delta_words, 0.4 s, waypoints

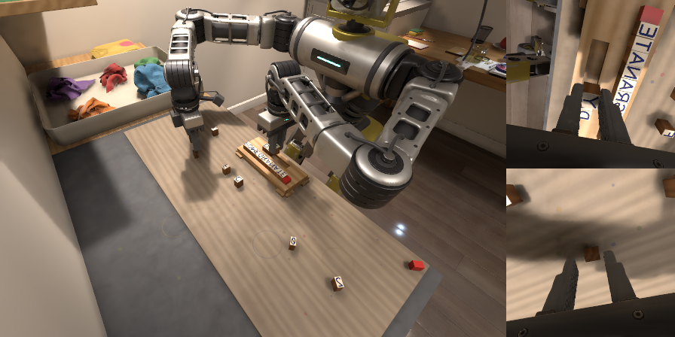R -166 449 524, 0 100 0, 45 0 -89, 31. L 74 438 497, 0 100 0, -78 0 -63, 19. Base. Camera 513, 1 73 68, 100 -2 0

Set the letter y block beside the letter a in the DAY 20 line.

R right 0 L down 9 tipaway 0 close 19 B500500500
